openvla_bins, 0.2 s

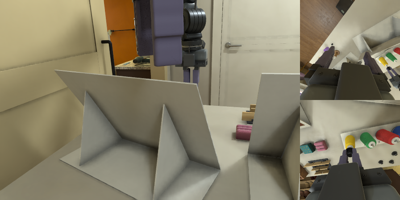R 137 -41 713, 6 95 31, -93 -6 36, 17. L 7 -63 269, 6 95 31, -21 -29 93, 94. Base. Camera 355, -6 -95 -31

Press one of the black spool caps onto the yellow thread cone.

128 128 128 128 128 128 0 128 128 128 128 128 128 255 128 128 128
